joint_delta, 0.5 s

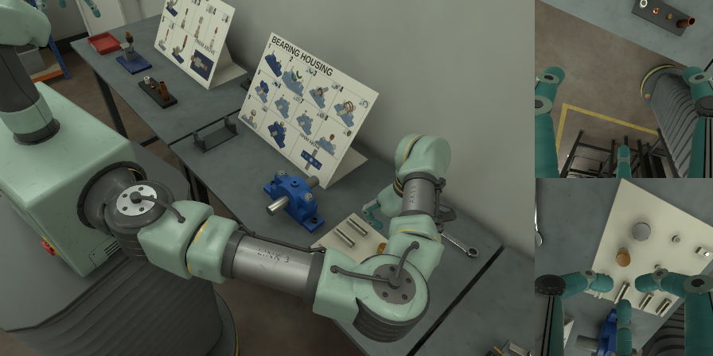R joints 91 76 -88 95 -126 112 1, 432 -500 104, 0 1 -100, -95 31 0, 28, tips 0 -22 132, 19 11 133, -19 11 133. L joints 154 71 -131 82 -135 148 -103, 379 554 325, 0 0 -100, 65 -76 0, 142, tips 0 82 147, 71 -41 147, -71 -41 147. Torso joints 362. Base. Camera -93 -565 792, 52 41 -75, 62 -78 0

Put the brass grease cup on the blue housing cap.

R488503497482506480473501t500499501i500501500m499501501 B500500500
